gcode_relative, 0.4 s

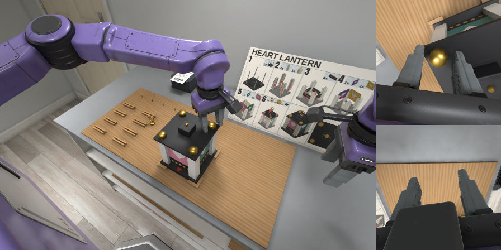R 524 -408 191, 0 0 -100, -98 -18 0, 56. L 525 -98 174, 7 -5 -100, -84 54 -8, 41. Base. Camera 173 -265 580, 55 41 -73, 55 -83 -5

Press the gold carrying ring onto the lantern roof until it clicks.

T2 G91 G1 X-0.3 Y0.6 Z10.7
